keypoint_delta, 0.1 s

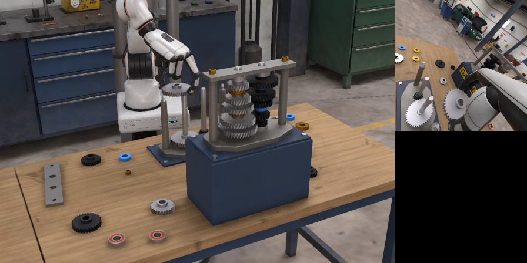R -85 594 1626, 0 100 -1, 91 -1 -42, 87, tips 21 13 177, 34 121 178, 9 122 177, -15 61 79, -32 60 72. Base. Camera 1676, -1 43 91, 100 2 0

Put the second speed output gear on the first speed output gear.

R511499541514499496488500509t501535495i498485499m500482497r500500500l501500500 B500500500
